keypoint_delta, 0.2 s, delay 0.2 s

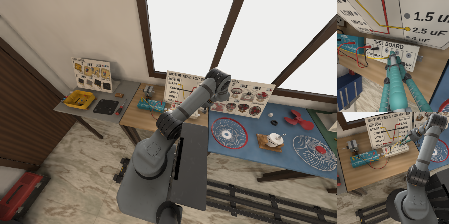R 203 760 597, -45 83 32, 78 19 60, 14. Base. Head -77 54. Camera 855, 0 81 58, 100 0 0

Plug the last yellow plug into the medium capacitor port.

R500508501512501511489496494 B500500500
